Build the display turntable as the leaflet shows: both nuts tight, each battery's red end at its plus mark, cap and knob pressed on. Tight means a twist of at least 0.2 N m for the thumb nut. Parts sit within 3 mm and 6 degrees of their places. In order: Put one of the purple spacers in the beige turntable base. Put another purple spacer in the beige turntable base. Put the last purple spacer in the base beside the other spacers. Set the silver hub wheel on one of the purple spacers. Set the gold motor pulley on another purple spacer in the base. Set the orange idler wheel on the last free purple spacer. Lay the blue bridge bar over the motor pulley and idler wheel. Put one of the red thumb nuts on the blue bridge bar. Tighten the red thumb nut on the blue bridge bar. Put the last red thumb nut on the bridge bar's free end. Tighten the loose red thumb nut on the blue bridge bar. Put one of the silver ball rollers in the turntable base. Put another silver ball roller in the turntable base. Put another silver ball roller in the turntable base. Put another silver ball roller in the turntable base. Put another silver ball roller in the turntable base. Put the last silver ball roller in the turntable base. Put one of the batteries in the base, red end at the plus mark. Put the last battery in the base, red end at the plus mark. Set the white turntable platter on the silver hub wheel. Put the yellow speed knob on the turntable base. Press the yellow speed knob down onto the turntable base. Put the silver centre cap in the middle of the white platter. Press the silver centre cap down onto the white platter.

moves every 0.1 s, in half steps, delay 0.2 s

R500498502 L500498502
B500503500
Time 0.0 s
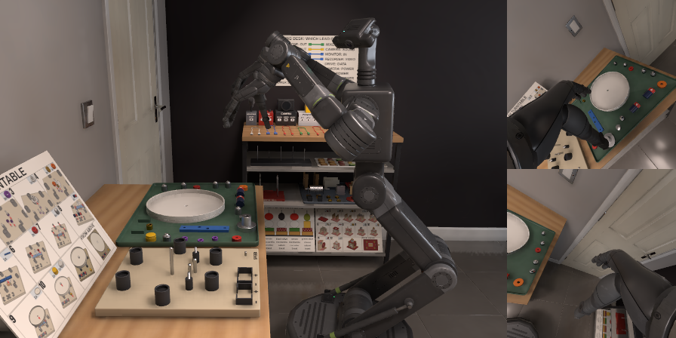C516 R493544665500600500403500524096t515488623i521606624m504606625r487607622l472604602e544512733 L494552567502600500597499477096t515512623i521394624m504394625r487393622l472396602e556548510

B499511500
B499521500
B498531500
B497541500
B497548500
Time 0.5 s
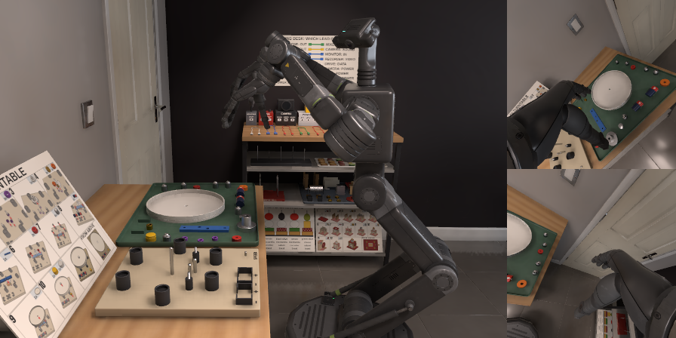C516 R491544658500600500403500524096t515488623i521606624m504606625r487607622l472604602e542512725 L493552560501600500597499477096t515512623i521394624m504394625r487393622l472396602e554548502

B497552500
B496555501
B496555501
B497555500
B497550500
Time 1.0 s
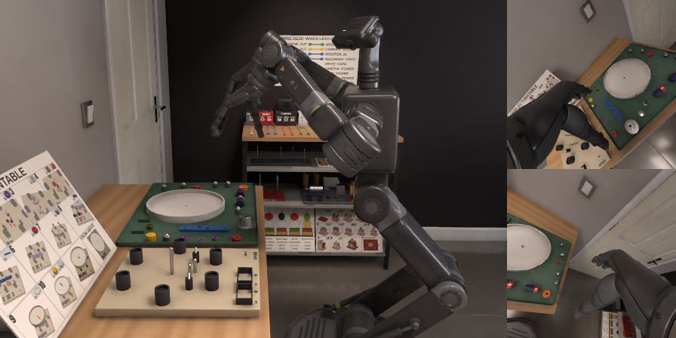C516 R486544629500600501403500524096t515488623i521606624m504606625r487607622l472604602e537512697 L488552531502600500597499477096t515512623i521394624m504394625r487393622l472396602e550548475

B497545500
B498537500
B499527500
B499517500
hold
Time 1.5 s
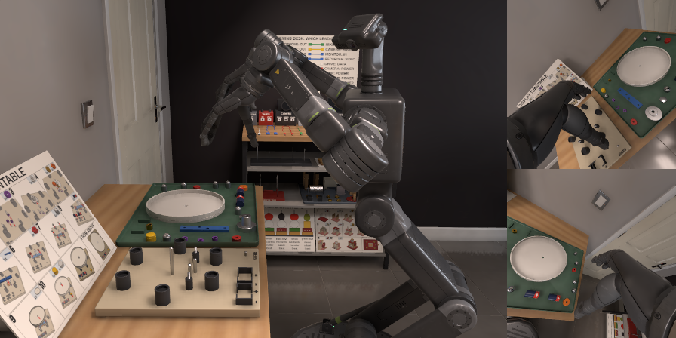C516 R482544607500600501403500524096t515488623i521606624m504606625r487607622l472604602e534512676 L484552509502600501597499477096t515512623i521394624m504394625r487393622l472396602e546547453

R503500506
hold
hold
hold
hold
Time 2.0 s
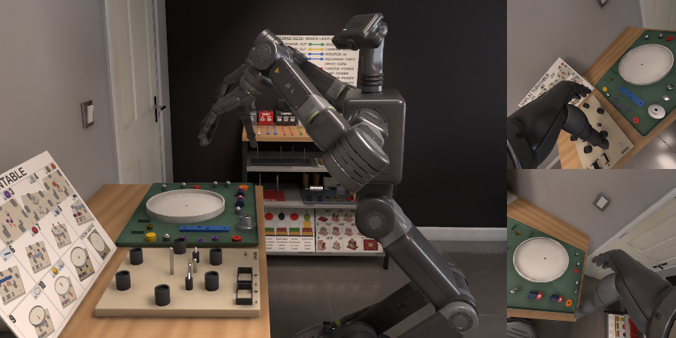C516 R482544607500600500403500524096t515488623i521606624m504606625r487607622l472604602e533512674 L484552509502600500597499477096t515512623i521394624m504394625r487393622l472396602e546548452

hold
L503496506
hold
hold
R503498504
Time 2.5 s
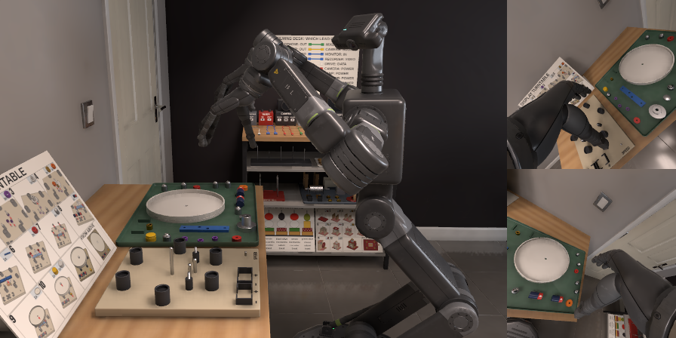C516 R482544606500600500403500524096t515488623i521606624m504606625r487607622l472604602e533512674 L484552508502600500597499477096t515512623i521394624m504394625r487393622l472396602e546548451

R508500509 L495500495500496502500
R516502521 L490502488501492504500
R530506543 L484506479503488506500
R542508561 L478510471504482509500
R550510574 L471516463504476511500e484568513
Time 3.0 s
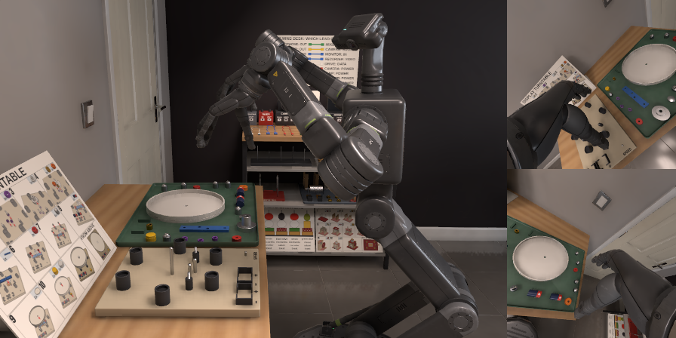C516 R485545610500600501403500524096t515488623i521606624m504606625r487607622l472604602e535512679 L481553505499600501598501482096t515512623i521394624m504394625r487393622l472396602e542555453

R553510578 L468516457504474511500
R555510579 L469516453504472511500
R555510579 L469516453505472513500
R557512577 L467518455503472514500
R559512575 L464520458502474512500
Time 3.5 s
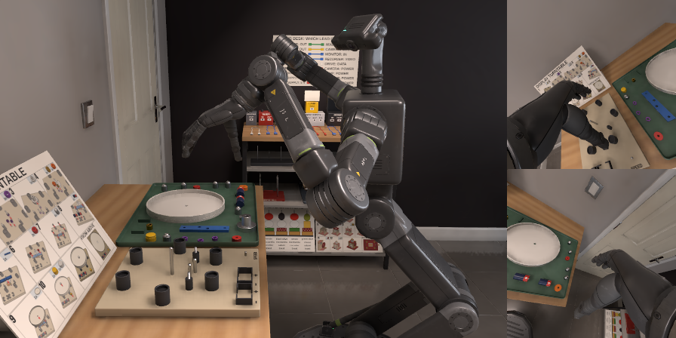C516 R499548629499600500403499524096t515488623i521606624m504606625r487607622l472604602e549518697 L473558494488599505599512505096t515512623i521394624m504394625r487393622l472396602e539571456

R557510575e578524557 L464516458502474512500
R553508576 L465514456505472513500
R551510576 L466512458505472513500
R551516576 L466516460505472513500
R549514578 L464516460504474511500
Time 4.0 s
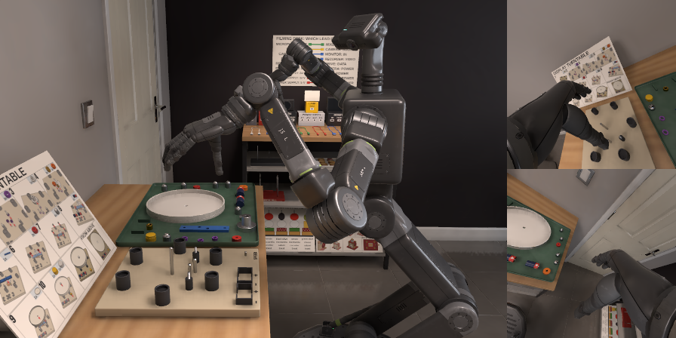C516 R513551649499600500403499524096t515488623i521606624m504606625r487607622l472604602e570526712 L463562483476597505593522530096t515512623i521394624m504394625r487393622l472396602e540580459

R548512583 L464516458505474513500
R550510582 L464512458505472513500e505510503
R551510580 L464512460505472513500
R552510574 L468512461502474512500
R549510568 L473516466502478510500
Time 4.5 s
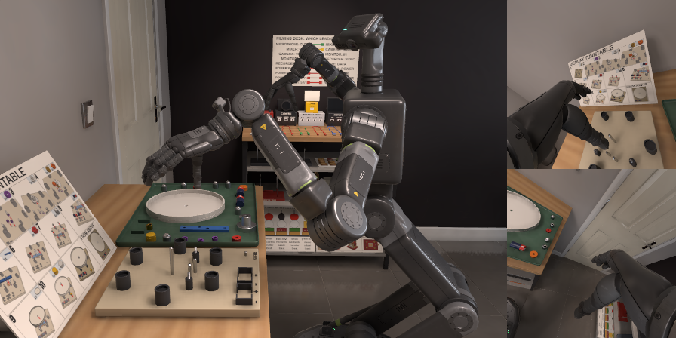C516 R526554669500600500403499524096t515488623i521606624m504606625r487607622l472604602e596539720 L453566472464593502580529552096t515512623i521394624m504394625r487393622l472396602e541584461

R536508550 L479512475501484508500
R521504535 L487508484503490506500
R507500517 L493504493
L496502499500498500500
hold
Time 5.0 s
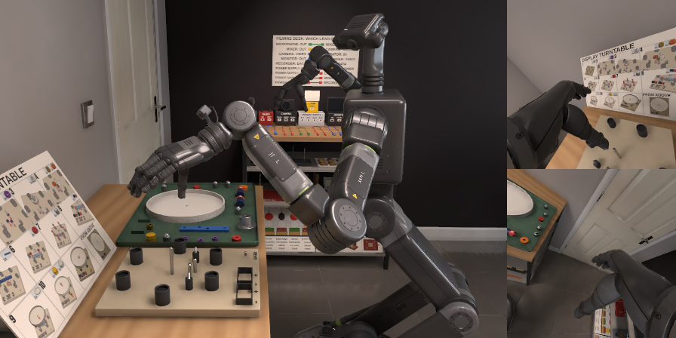C516 R535556680500600500403500524096t515488623i521606624m504606625r487607622l472604602e612547719 L449569466459591500571532562096t515512623i521394624m504394625r487393622l472396602e541587462

hold
hold
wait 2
R496500503 L498496502
hold
hold
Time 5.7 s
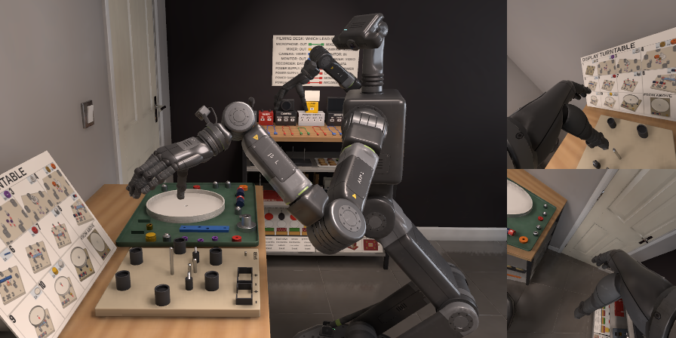C516 R535556681500600500403500524096t515488623i521606624m504606625r487607622l472604602e612546719 L448569466459591499571533563096t515512623i521394624m504394625r487393622l472396602e541586462

hold
L506506501499502496500
L516512501499504492500
L531522502499508486500
L543532504500510480500
L554540506500512476500
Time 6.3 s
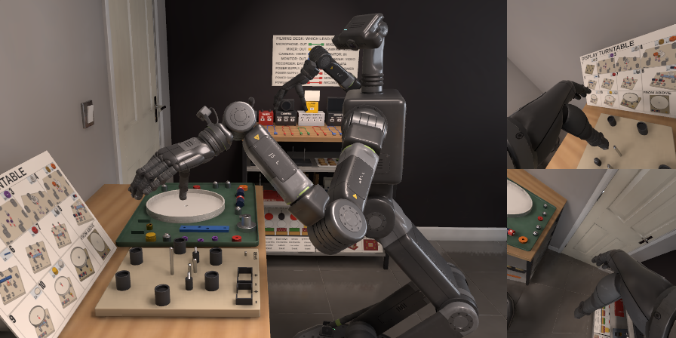C516 R534556681500600500403500524096t515488623i521606624m504606625r487607622l472604602e612546719 L451571466462593499573530561096t515512623i521394624m504394625r487393622l472396602e542587462

L556544508497512472500
L556544508496514470500
L554542508498514470500
L550538507499512474500
L548534505500512476500e529498493
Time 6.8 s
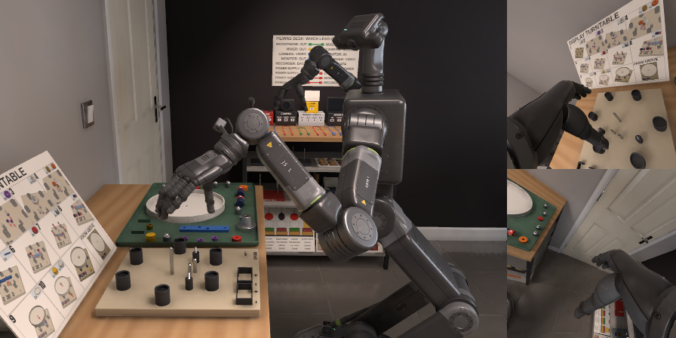C516 R535556681500600500403500524096t515488623i521606624m504606625r487607622l472604602e612546719 L466582467484599501585513552096t515512623i521394624m504394625r487393622l472396602e549592462

L537524503499508482500e530490486
L525514503500506488500
L511506502e511492494
L500502502
L498500500500500498500
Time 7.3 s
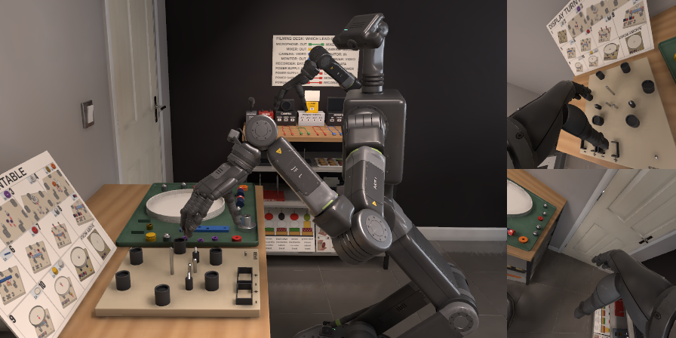C516 R535556681500600500403500524096t515488623i521606624m504606625r487607622l472604602e612546719 L477588468500600501589499545096t515512623i521394624m504394625r487393622l472396602e555591461

hold
hold
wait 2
L496500501
hold
hold
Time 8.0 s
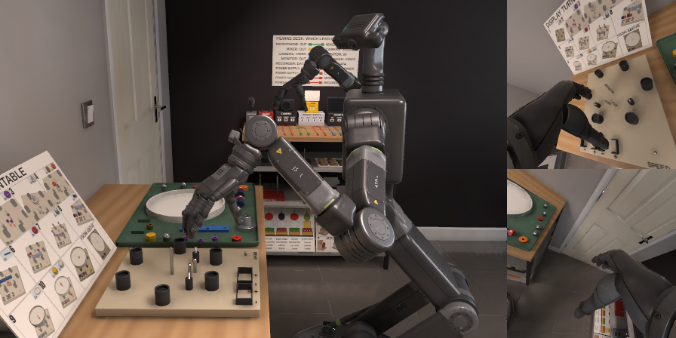C516 R535556681500600500403500524096t515488623i521606624m504606625r487607622l472604602e612546719 L477589468501600501589498545096t515512623i521394624m504394625r487393622l472396602e555590460

hold
R498496498 L501496504
R498482498e500482500 L501484506e494500511
R500464498e502464500 L501466504e489488516
R500450500e502454500 L500450502e486472515
R498446502500500500500e494456501 L500444500500500500500e485464509
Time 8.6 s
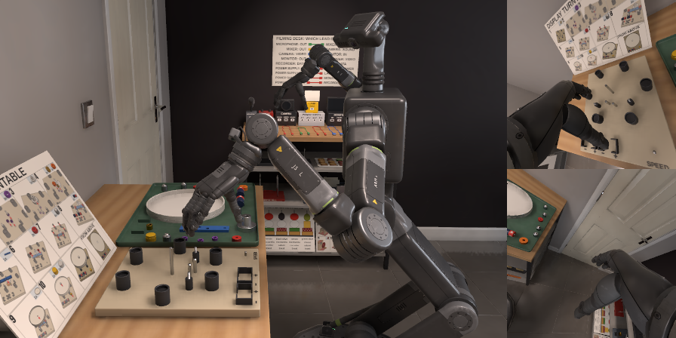C516 R535552680500600500403499524096t515488623i521606624m504606625r487607622l472604602e612543719 L477585468501600501589499545096t515512623i521394624m504394625r487393622l472396602e554589462

R496452503e494460501 L498450502e489464508
R496460501e496464501 L496460503e494466509
R496462501e498462500 L496462501e494466509
R496462501e498462500 L498460500e492468512
R496470503e506462499 L498470502e497476515
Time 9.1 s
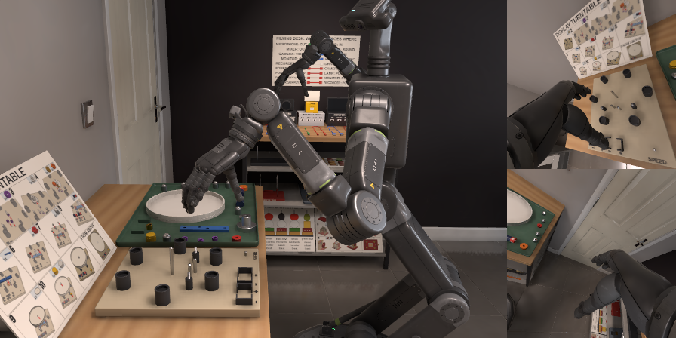C516 R535540680500600500403499524096t515488623i521606624m504606625r487607622l472604602e610532719 L477573468501600502589499545096t515512623i521394624m504394625r487393622l472396602e551580464

hold
hold
Le497504505
hold
hold
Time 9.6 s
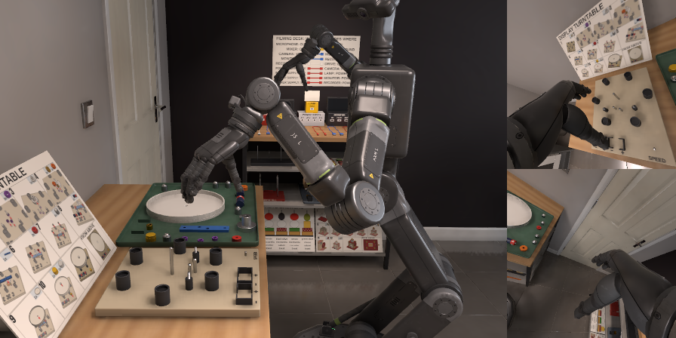C516 R534536680500600500403499524096t515488623i521606624m504606625r487607622l472604602e612527719 L477569469501600502589499545096t515512623i521394624m504394625r487393622l472396602e550577466

L498498500
L498498500m500501500
Li498500500m500515500r500508501l500501501
Li496500500m500547485r500538496l502520507
Li495500500m501554465r502562471l505552498
Lm502540454r502552451l507562471
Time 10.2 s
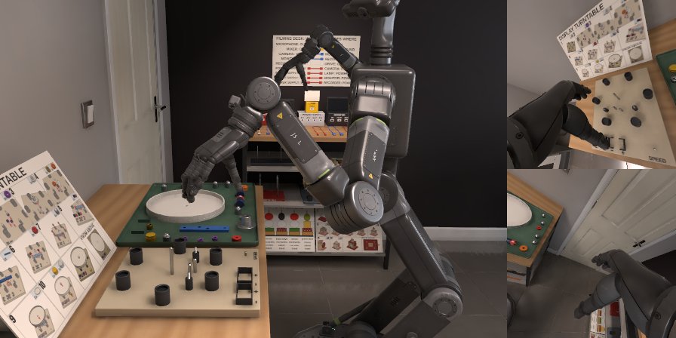C516 R534536680499600500403499524096t515488623i521606624m504606625r487607622l472604602e612527718 L477569469501600501589499545091t515512623i519394624m504416623r487408623l472402605e550578467

Li498500500m502516466r503524452l505539452
Ll502512465
Lm501501495l500499484
hold
L497502507t500495501i500505501m500500499l500499497
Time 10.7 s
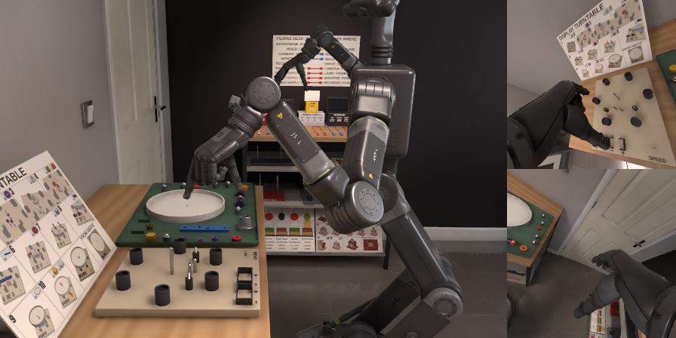C516 R534536680499600500403499524096t515488623i521606624m504606625r487607622l472604602e612527718 L477569468501600501589499545072t515512623i515395624m506456575r490460567l479462563e550577467

L495506515500504500500t500489502i500511502e506496497
L491514528500508500500t500488501i500512501e514490489
L489524541500512500500t500489499i500513495e523482480
L486534556500516500500t500490493i500511489e519486484
L483538564500518500500t500489486i501512483
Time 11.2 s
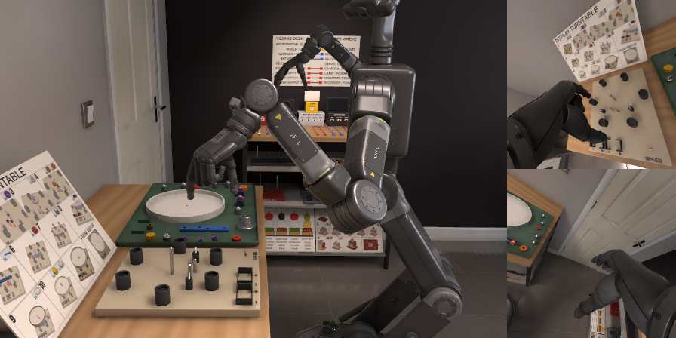C516 R534536680500600500403499524096t515488623i521606624m504606625r487607622l472604602e612527718 L476572474501600501592499540050t515499624i515410624m506456574r490460566l478461560e553576464

R498498500 L482540568500520500500t501489484i501510487
L479542573500520500500t501490489i501510494
L477542573500520500500t501489495i500503499
L477540571500520500500t500494498i500505500
L479540571502520500500t500496498i501507498m500500499r500500499l501500499
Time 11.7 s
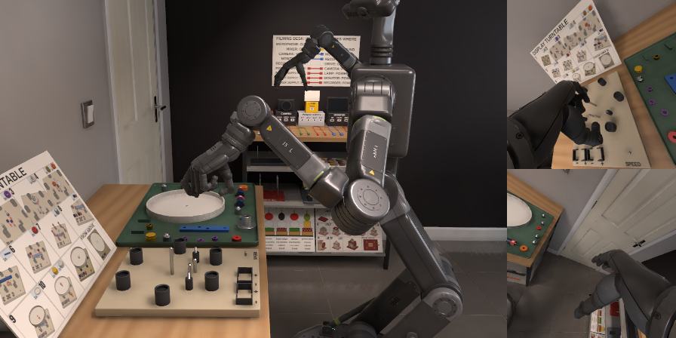C516 R534536680499600500403499524096t515488623i521606624m504606625r487607622l472604602e612527719 L471583491501600500597499524024t517481607i517427608m506456574r490460566l478461560e552577466

L483542572502520500500t499502500i500502500m499500500l501500500
L485540570500520502500t500499500m500500501
L484536566500518502500t500500499i500502500m500500501
L486532556502516500500t501491497i502511496m500500497r500500498l500500498
L491524538502510500500t501499500i500499500m500500499r500500501l500501500
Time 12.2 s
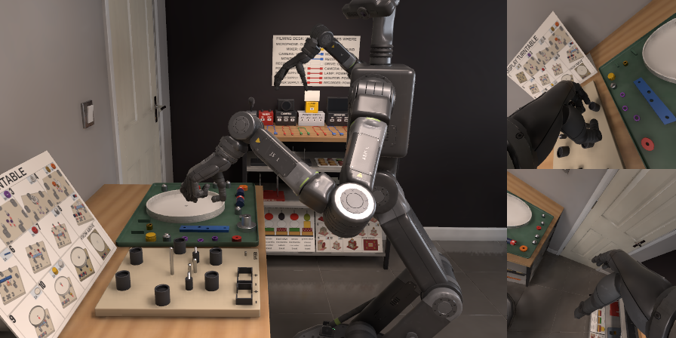C516 R534536680499600500403499524096t515488623i521606624m504606625r487607622l472604602e612527719 L467593509501600500600499506019t516477606i517430608m506456575r490460566l479461560e548581471

L496514523500506500500m500500501r500500501l500500501
Lt500503502i499494502m500500502l500500501
hold
hold
hold
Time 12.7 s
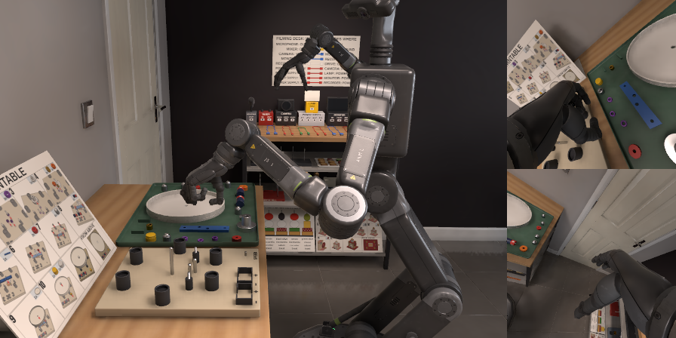C516 R534536680499600500403499524096t515488623i521606624m504606625r487607622l472604602e612527719 L466597515502600500600498501018t517476607i517430608m506456574r490460566l479461560e546583473

hold
hold
L500500498
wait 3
L503510504t500498500i500501500
L508524511t500495498i500505498m500500498r500500498l500500498
L516544519t500498499i500501499m500500499r499500500l500500499
L521558527t501495499i501504499m500500498r500500498l500500499
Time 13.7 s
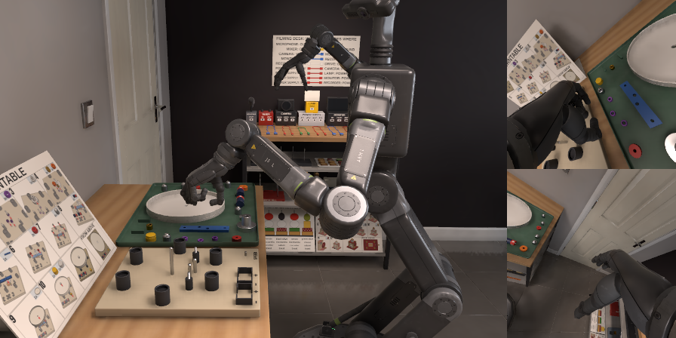C516 R534536680499600500403499524096t515488623i521606624m504606625r487607622l472604602e612527719 L466599515502600500600498501017t517475607i517431607m506456574r490460566l479461560e548584473

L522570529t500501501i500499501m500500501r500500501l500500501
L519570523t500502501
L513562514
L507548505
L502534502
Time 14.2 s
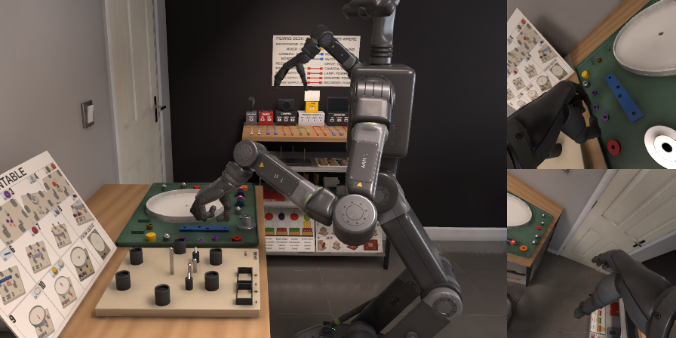C516 R534536680499600500403499524096t515488623i521606624m504606625r487607622l472604602e612527719 L472614521502600500600498501014t517473606i517432607m506456574r490460566l478461559e556590477

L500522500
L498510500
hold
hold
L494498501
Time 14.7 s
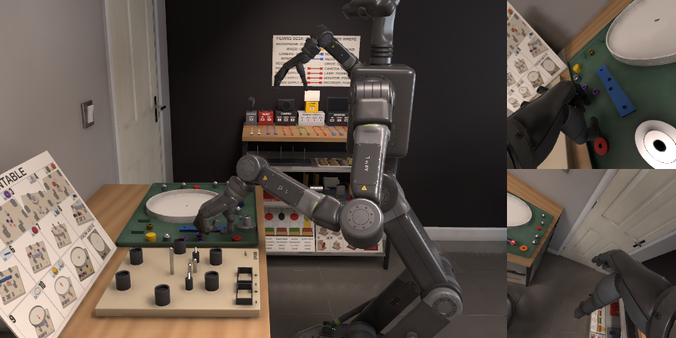C516 R534536680499600500403499524096t515488623i521606624m504606625r487607622l472604602e612527719 L472621522502600500600498501015t517474607i517432607m506456574r490460566l478461560e558591477

L489496504
L481496508
L474494511
L470498514
L468500514
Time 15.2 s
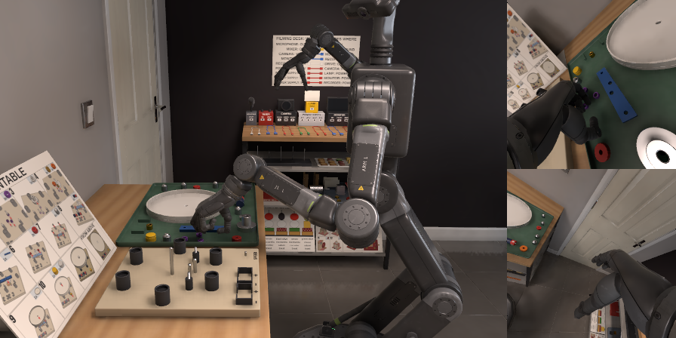C516 R534536680499600500403499524096t515488623i521606624m504606625r487607622l472604602e612527719 L469620523502600500600498501015t517474607i517432607m506456574r490460566l478461560e555592479

L472504511
L475506509
L483506505
L489502504
hold
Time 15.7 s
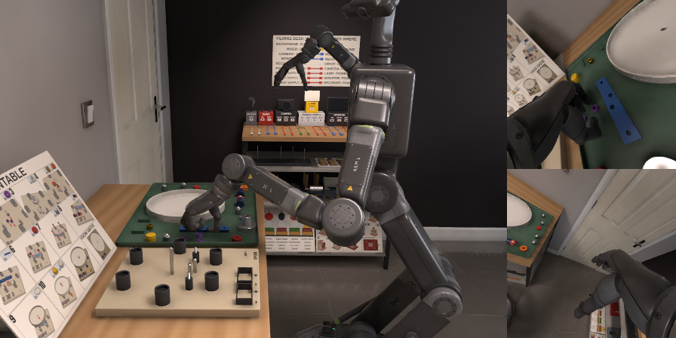C516 R534536680499600500403499524096t515488623i521606624m504606625r487607622l472604602e612527719 L462621526502600500600498501015t517474607i517432607m506456574r490460566l478461560e549593483

hold
hold
L498500500
L494502501
L492504501
L492506501
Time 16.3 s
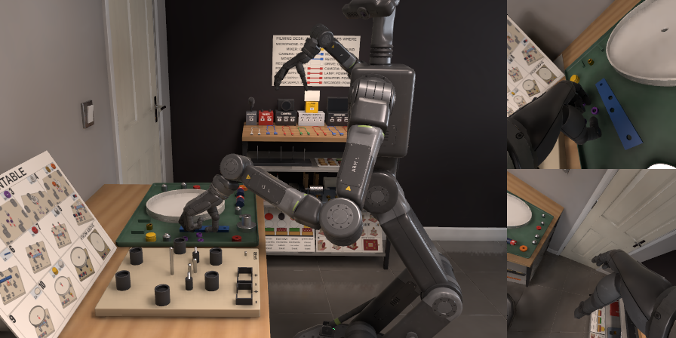C516 R534536680499600500403499524096t515488623i521606624m504606625r487607622l472604602e612527719 L461622526502600500600498501015t517474607i517432607m506456574r490460566l478461560e548593484

L492508501
L494510501
L496512501
L498512498
L500508498
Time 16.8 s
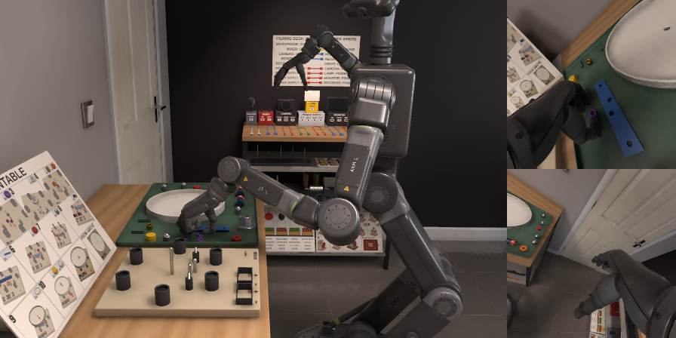C516 R534536680499600500403499524096t515488623i521606624m504606625r487607622l472604602e612527719 L460624527502600500600498501015t517474607i517432607m506456574r490460566l478461560e548594485

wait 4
L500502498i499500501
L502502498
L504504497
L504506497
hold
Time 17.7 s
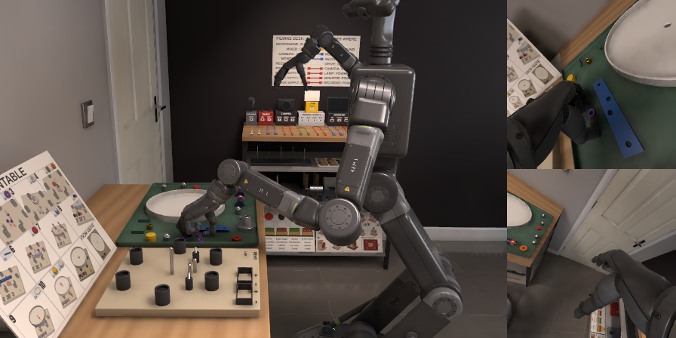C516 R534536680499600500403499524096t515488623i521606624m504606625r487607622l472604602e612527719 L460625527501600500600499501015t517474607i517432607m506456574r490460566l478461560e549594485

hold
Lt500495500i500505501
hold
hold
Li500505500
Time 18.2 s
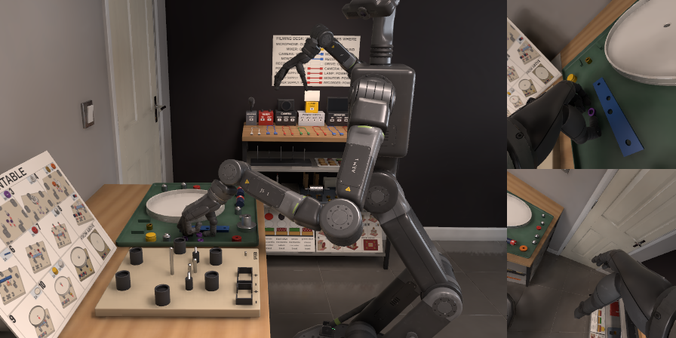C516 R534536680499600500403499524096t515488623i521606624m504606625r487607622l472604602e612527719 L460625527501600500600499501010t517471606i518436607m506456574r490460566l478461560e549594485

Lt500499500
Lt500498500i500504500
Li500502501
L500504498500500500500t500500499i500501500r500500499
L500502498t501498499i501503499m500500497r500500497l501500497
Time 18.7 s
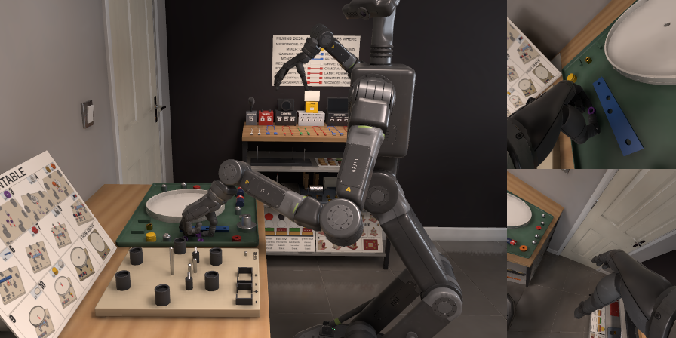C516 R535536680499600500403499524096t515488623i521606624m504606625r487607622l472604602e612527719 L460625527501600500600499501005t517468606i518440607m506456574r490460566l478461560e549594485

L502498498
L500492498t500497499i500503499m500500497r500500497
L498486498m500500497r500500497l500500498
L496480499t499499500i500502500m500500497l500500498
L498478498m500500497r500499498l500499498
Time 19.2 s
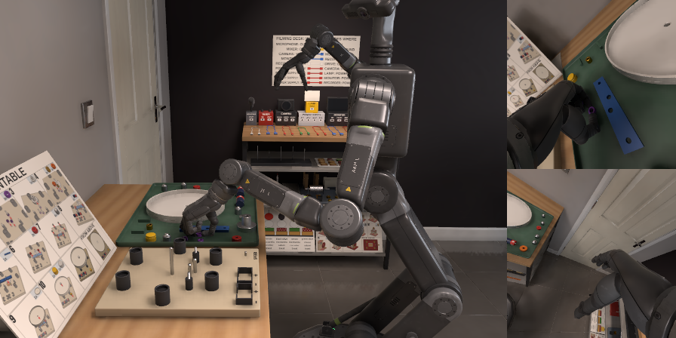C516 R534536680499600500403499524096t515488623i521606624m504606625r487607622l472604602e612527719 L461624526501600500600499501004t518467606i518441607m506456570r490460562l479461556e549594484

L499474496m500500499
L499466492t500499499
L495452483
L493440475
L493436465
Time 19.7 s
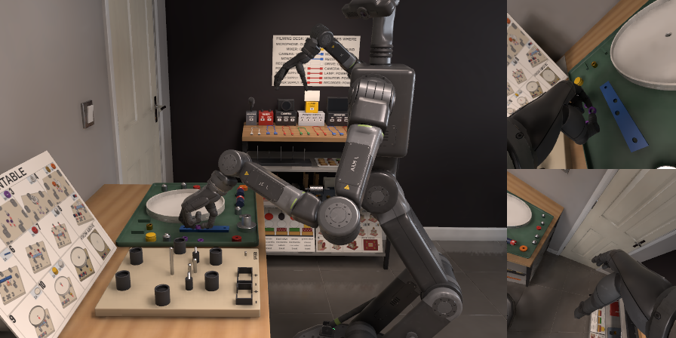C516 R534536680499600500403499524096t515488623i521606624m504606625r487607622l472604602e612527719 L460616524501600501600499501004t517467606i518440608m506456568r490459560l479460554e546591483

L494442454
L493456438
L492470424
L492478414i500503498
L493480408
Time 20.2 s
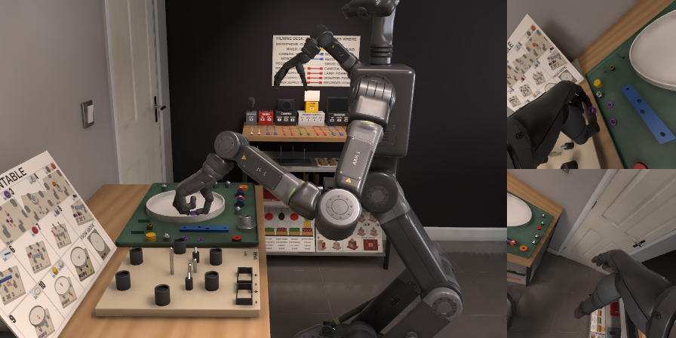C516 R534536680499600500403499524096t515488623i521606624m504606625r487607622l472604602e612527719 L458603511501600500600499501004t517467606i518440608m506456568r490459560l479460554e545584475

L491482408
L490486412
L489488410
L488492413i501503499
L487496419i501504498r500499500
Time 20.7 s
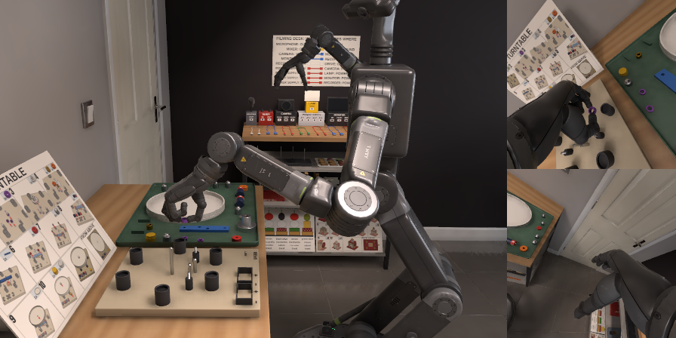C516 R534536680499600500403499524096t515488623i521606624m504606625r487607622l472604602e612527719 L456599487501600501600499501003t517467606i518441608m506456568r490459560l479460554e550577466

L489500429t500498499m500500499r500499499l500500499
L490506445t500497499i500505498m500499498r499499498
L490512455l500499499
L491514471i501505498m500499498l500499499
L492512481t500498499i500503498m500500499
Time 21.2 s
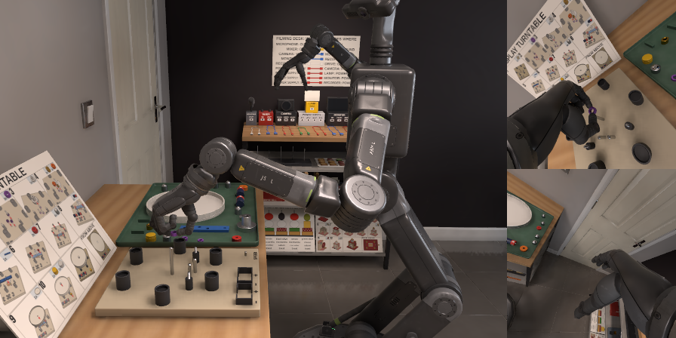C516 R534536680499600500403499524096t515488623i521606624m504606625r487607622l472604602e612527719 L453600470501600501600499501004t517467606i518441608m506456566r490458559l478459553e551574464

L497508493t500499499m500501501r500500501l501500501
Lm500501502l501501501
L500500500
Lm500500502r500500501l500501501
hold
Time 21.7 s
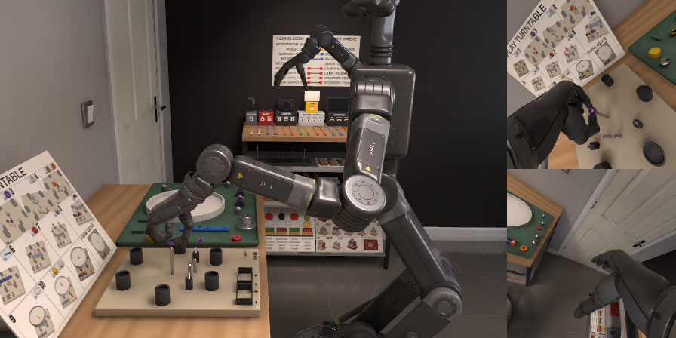C516 R534536680499600500403499524096t515488623i521606624m504606625r487607622l472604602e612527719 L453602467501600501600499501003t517467606i518441607m506456567r490458560l479460554e551574464

hold
hold
hold
L499498504
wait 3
L500500500
hold
L500504500
L500506500
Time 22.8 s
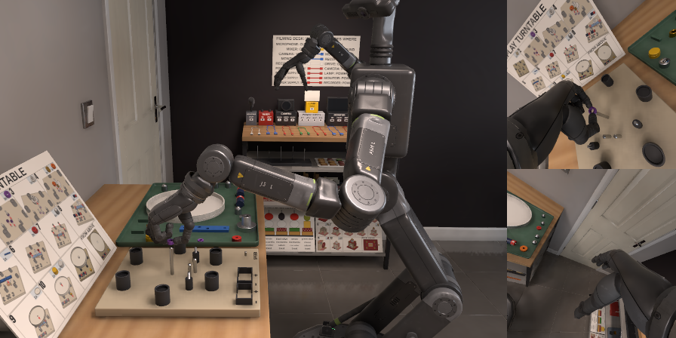C516 R534536680499600500403499524096t515488623i521606624m504606625r487607622l472604602e612527719 L453602468501600501600499501003t517467606i518441607m506456568r490458560l478460555e551574464

L500506502
L500506502
L500506500
L500508500
L500508500
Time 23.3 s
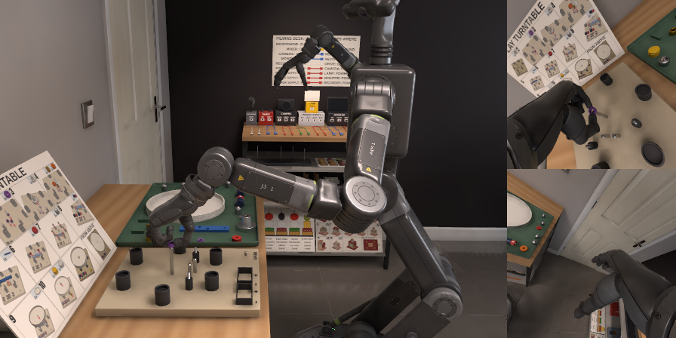C516 R534536680499600500403499524096t515488623i521606624m504606625r487607622l472604602e612527719 L453604468501600501600499501003t517467606i518441607m506456568r490458560l478460555e552575464

L500508500
L498508500
L498508500
hold
L498502502
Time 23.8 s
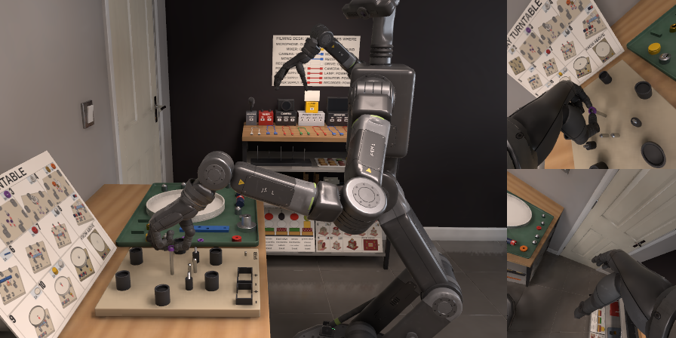C516 R534536680499600500403499524096t515488623i521606624m504606625r487607622l472604602e612527719 L453606467501600501600499501003t517467606i518441607m506456568r490458560l478460555e552576465

hold
hold
hold
Li500502500
Lt500499500i500501500
Lt500501500i500499500
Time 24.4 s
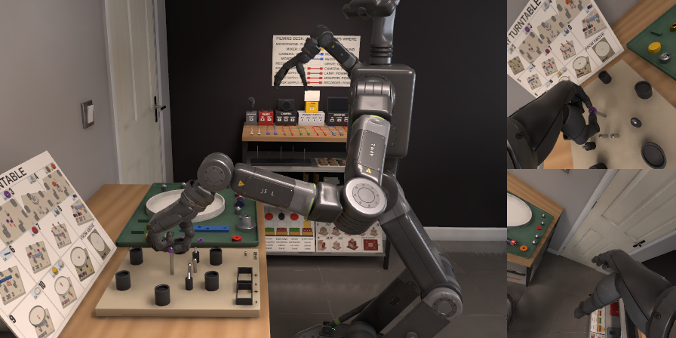C516 R534536680499600500403499524096t515488623i521606624m504606625r487607622l472604602e612527719 L453606467501600501600499501003t517467606i518441607m506456568r490458560l478460555e552576465

Lt500502500i500498499
L500500500t500503500i500498499
Lt500504501i500497500
Lt500505500i499494500m500500502r500500502l500500502
Lm500500504r500502503l501501502
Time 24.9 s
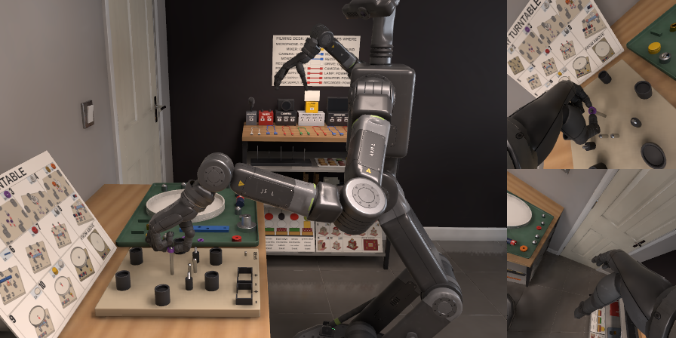C516 R534536680499600500403499524096t515488623i521606624m504606625r487607622l472604602e612527719 L453606467501600501600499501008t517470606i518438607m506456568r490458560l478460555e552576465

Li499496500m500500505r500502503l501501503
Lr500501503
Lm500500502l500500502
Lr500500502
Ll500500501
